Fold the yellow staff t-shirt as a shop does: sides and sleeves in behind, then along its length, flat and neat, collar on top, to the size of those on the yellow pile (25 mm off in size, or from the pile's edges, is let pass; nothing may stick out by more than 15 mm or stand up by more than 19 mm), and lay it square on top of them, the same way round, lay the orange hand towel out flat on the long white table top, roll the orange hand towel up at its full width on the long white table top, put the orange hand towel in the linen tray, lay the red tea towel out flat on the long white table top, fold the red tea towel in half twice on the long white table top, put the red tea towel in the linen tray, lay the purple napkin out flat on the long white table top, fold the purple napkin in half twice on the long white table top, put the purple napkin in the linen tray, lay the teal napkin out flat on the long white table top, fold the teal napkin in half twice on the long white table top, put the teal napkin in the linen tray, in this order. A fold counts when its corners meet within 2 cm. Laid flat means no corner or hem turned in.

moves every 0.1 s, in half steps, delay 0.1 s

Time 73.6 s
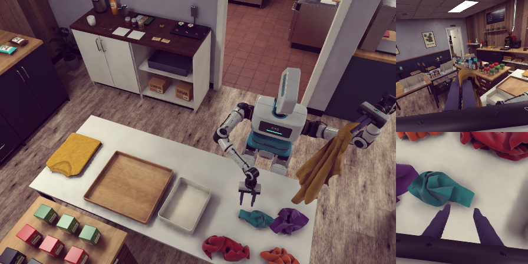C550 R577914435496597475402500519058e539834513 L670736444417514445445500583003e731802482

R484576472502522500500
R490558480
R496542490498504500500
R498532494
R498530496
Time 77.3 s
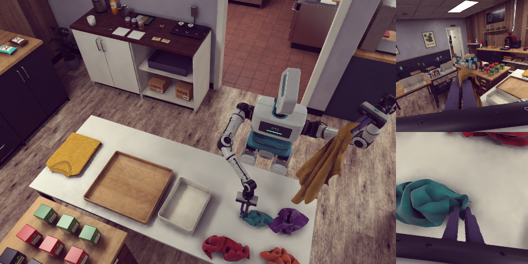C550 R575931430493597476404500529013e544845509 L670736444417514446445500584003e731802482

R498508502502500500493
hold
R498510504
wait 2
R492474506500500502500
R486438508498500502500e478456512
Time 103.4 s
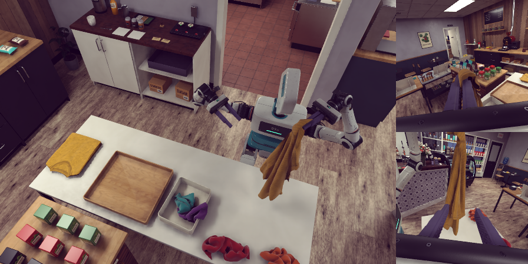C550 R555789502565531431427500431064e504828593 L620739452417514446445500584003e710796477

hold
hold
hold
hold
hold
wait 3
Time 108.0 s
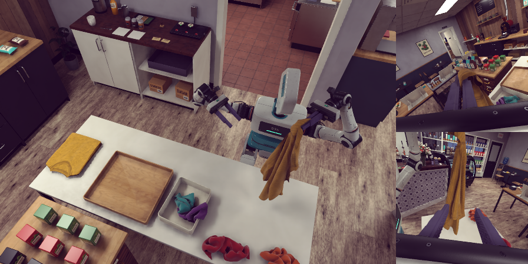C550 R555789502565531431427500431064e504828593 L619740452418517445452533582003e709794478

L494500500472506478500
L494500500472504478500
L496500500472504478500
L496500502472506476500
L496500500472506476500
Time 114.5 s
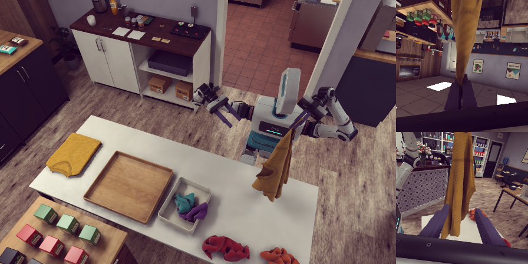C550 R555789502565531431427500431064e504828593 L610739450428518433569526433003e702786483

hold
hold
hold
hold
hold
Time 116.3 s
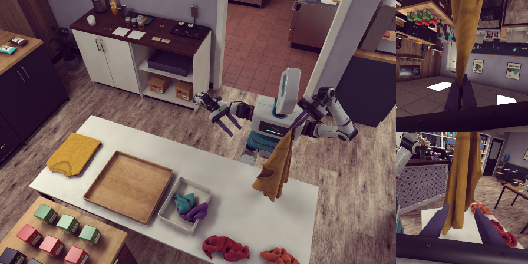C550 R560815504565533431427500432064e506841606 L610739450428518433569526433003e702786483

R512580508504500502500
R512580506e517530532
R512580504502500502500e516530530
R512580506502500504500e518526530
R512580508
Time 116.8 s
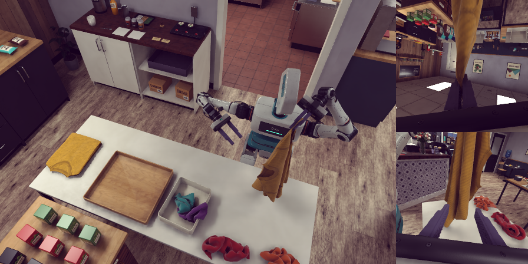C550 R563837505564535432427500432064e511850616 L610739450428518433569525433003e702786483

R514580508502500502500
R514576506504500502500
R508546504
hold
hold
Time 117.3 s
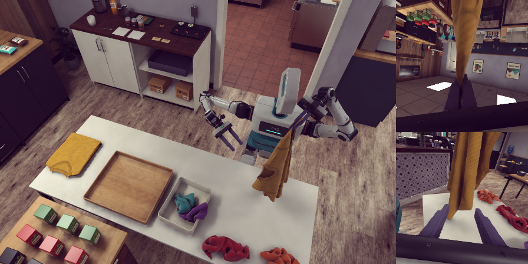C550 R566852506564537432427500432064e515853622 L610739450428518433569526433003e702786483

hold
hold
L500498500508496512500
L500498498516492526500
L500498496518490530500
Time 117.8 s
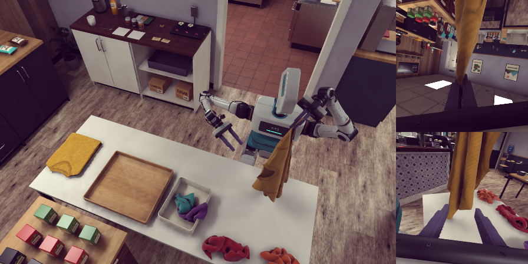C550 R566852506563537432427500432064e515852622 L610739450429515432568536437003e703787483

L502498494520488530500
L502496494520488530500
L500498496520488530500e502500502
L500498496521490532500e502500504
L504496496521490532500
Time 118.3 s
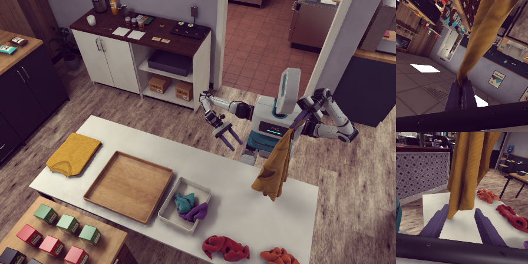C550 R566852506563537432427500432064e515853622 L610739449433509427559566454003e703787482

L504498496520488530500
L502498496520488530500
L500500498521488532500
L500500496521490532500
L502498494520490530500
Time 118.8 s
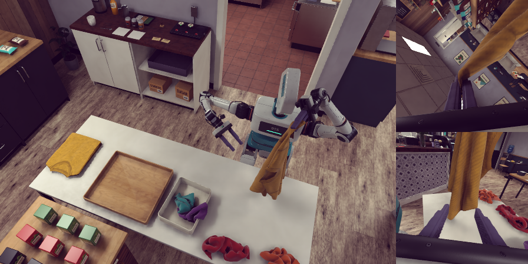C550 R566852506563537432427500432064e515853622 L611739448439505421540588474003e701787482

L502500496520488530500
L502500496520488530500
L502498496520488530500
L504498496521490532500
L504500496521488532500
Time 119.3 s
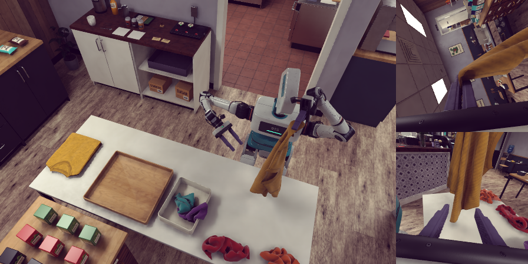C550 R565852506563537432427500432064e515853622 L611739447446505416515599496003e697786483

L502502496520488530500
L502500498520488530500
L502500498520490530500e490492508
L502500496520490530500
L502500496520488530500
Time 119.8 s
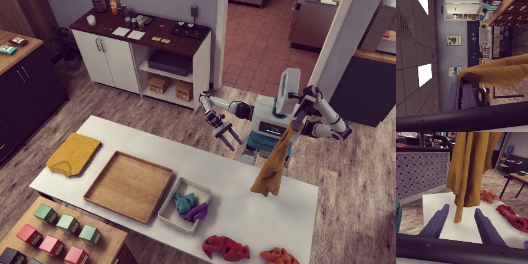C550 R566852506563537432427500432064e515853622 L612739446453508412486598516003e693784484

L502500498521488532500
L502500498519488532500
L504502496518488530500
L502502496520490530500
L502502498520490530500
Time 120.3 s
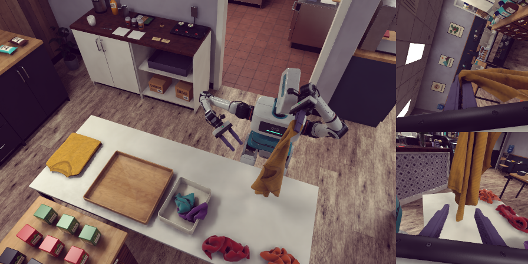C550 R566852506563537432427500432064e515853622 L612740445460513409456585531003e688783486

L500502498520490530500
L500500498518490530500
L500500498510492518500
L502500500
hold
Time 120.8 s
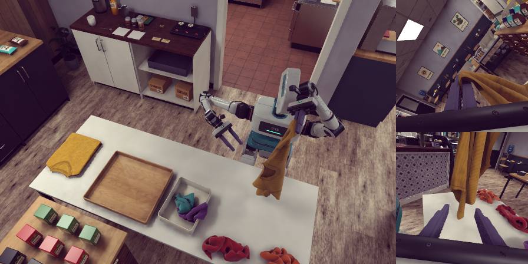C550 R565852506563537432427500432064e515853622 L612740445464517408439570537003e684782487

hold
hold
hold
hold
L500500500502500502500
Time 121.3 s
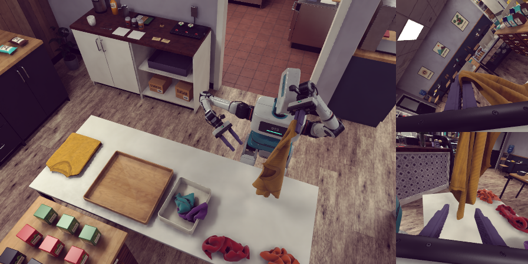C550 R566852506563537432427500432064e515853622 L612740445464517408439570537003e684782487

hold
hold
hold
hold
hold
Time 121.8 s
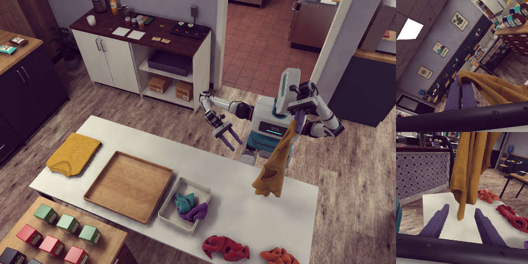C550 R566852506563537432427500432064e515853622 L612740445464517408439570537003e684782487

hold
hold
hold
hold
hold
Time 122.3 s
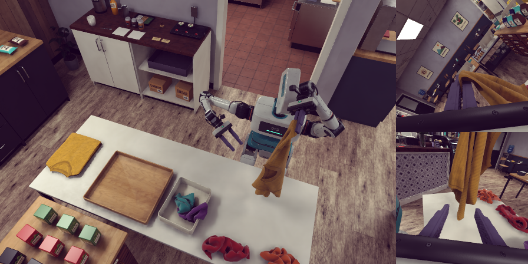C550 R566852506563537432427500432064e515853622 L612740445464517408439570537003e684782487

hold
hold
hold
hold
hold
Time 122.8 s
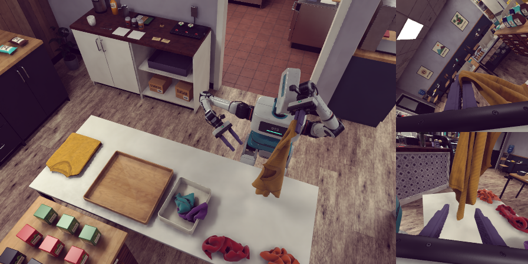C550 R566852506563537432427500432064e515853622 L612740445464517408439570537003e684782487

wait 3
L502498492502496512500
L504498484502490522500
L504500480502488526500
L504500482504488526500
L506500482504486526500
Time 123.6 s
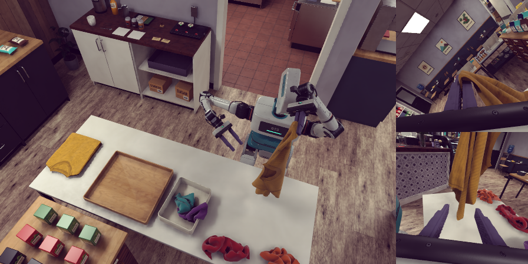C550 R566852506563537432427500432064e515853622 L612740442468514406426558534003e683784486

L506500482504486526500e496500500
L506500482504488526500
L508498484504488528500
L506500482504488528500
L506500482502486526500
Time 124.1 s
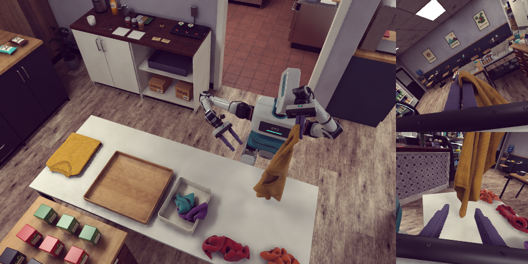C550 R566852506563537432427500432064e515853622 L613740437476511404410536526003e681784485

L506500482504486526500
L504500484504488524500
L502500492502494514500
L502500498500498506500
hold
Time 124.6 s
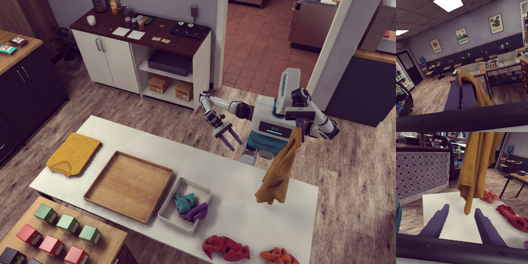C550 R565852506563537432427500432064e515853622 L614740433483511402403518518003e678785485

hold
hold
hold
hold
hold
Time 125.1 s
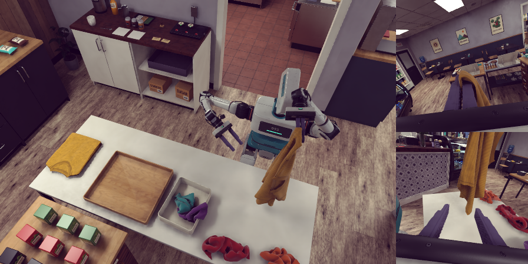C550 R566852506563537432427500432064e515853622 L614740433483510402403517518003e678785485

hold
hold
hold
hold
hold
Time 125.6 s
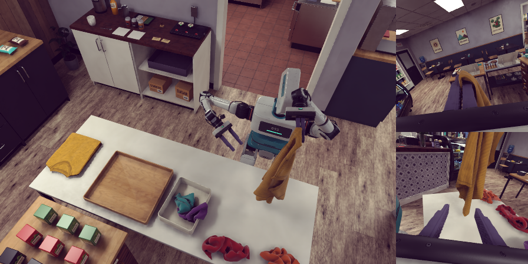C550 R566852506563537432427500432064e515853622 L614740433483510402403517518003e678785485

hold
hold
hold
hold
hold
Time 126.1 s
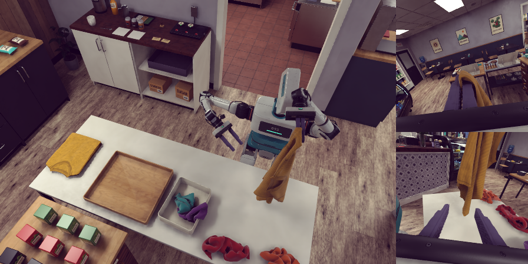C550 R566852506563537432427500432064e515853622 L614740433483510402403517518003e678785485

hold
hold
hold
hold
hold
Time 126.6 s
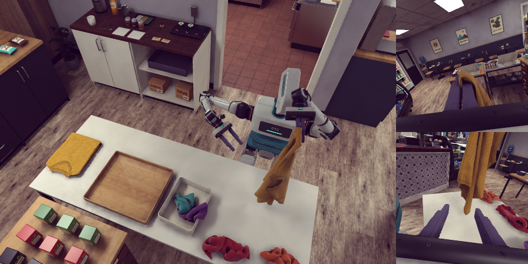C550 R566852506563537432427500432064e515853622 L614740433483510402403518518003e678785485

hold
hold
hold
hold
hold
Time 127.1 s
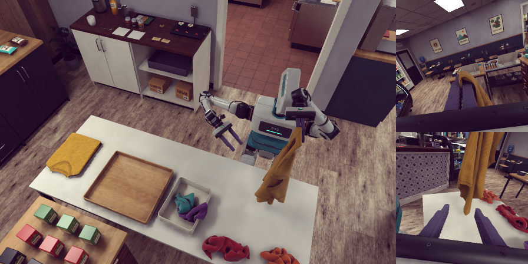C550 R566852506563537432427500432064e515853622 L614740433483510402403518518003e678785485

hold
hold
hold
hold
hold
hold
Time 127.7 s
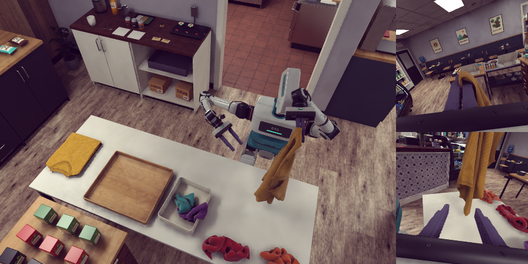C550 R566852506563537432427500432064e515853622 L614740433483510402403518518003e678785485

hold
hold
hold
hold
hold
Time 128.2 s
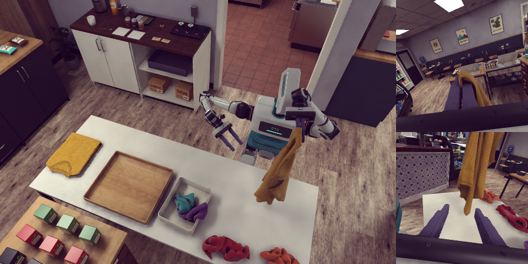C550 R566852506563537432427500432064e515853622 L614740433483510402403518518003e678785485

hold
hold
hold
hold
hold
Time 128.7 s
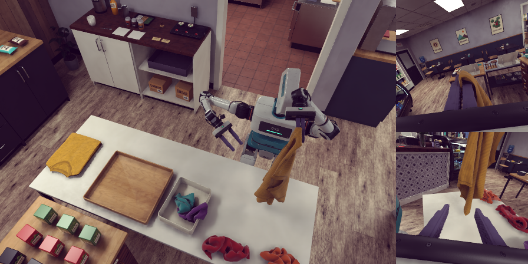C550 R566852506563537432427500432064e515853622 L614740433483510402403518518003e678785485

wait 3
R500496500 L500496500
R500484500e500486498 L500484500e500482502
R500468500e500468500 L500466500e502464502
R502456500e500456498 L500454502e500456502
R502450500e498454496 L500448500e496454506
R500452500e498458498 L500450500e496456506
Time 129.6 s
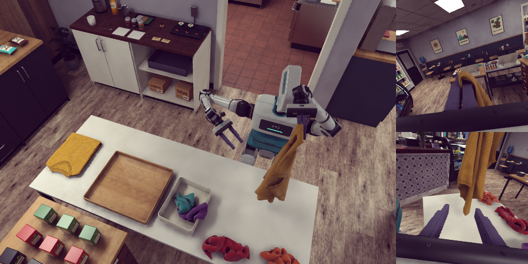C550 R566844506563537432427500432064e514844621 L614732433483510402403518518003e678776486

R500460502e500460500 L500458500e498460500
R500464500e502462502 L500464500e502462496
R500474500e504464504 L500476500e506468490
L500490500
hold
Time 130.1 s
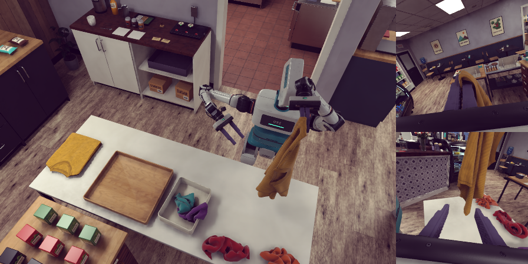C550 R566834506563537432427500432064e515835622 L614722433483510402403517518003e678767485

hold
hold
hold
hold
hold
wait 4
